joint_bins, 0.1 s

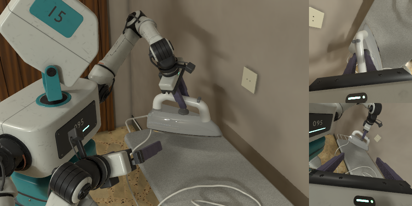R joints 51 37 -9 122 -69 84 -40, 365 -68 1131, 5 93 -36, 90 11 42, 128. L joints -18 129 47 123 -72 102 50, 365 352 1068, 19 43 -88, 1 -90 -44, 29. Torso joints 279. Camera 684 -701 1669, -34 81 -49, 92 39 0

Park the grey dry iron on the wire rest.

128 128 128 128 128 128 128 255 143 128 112 131 133 129 134 38 128
